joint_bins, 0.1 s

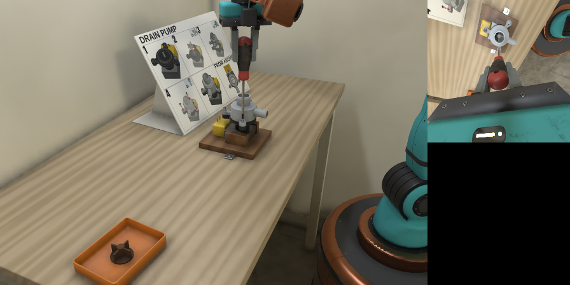R joints -13 -8 97 0 90 -93, 563 117 258, 0 0 -100, -96 -28 0, 32. Camera 508 1040 526, 12 -87 -48, -99 -13 0

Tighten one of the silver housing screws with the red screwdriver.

128 128 128 128 128 86 50
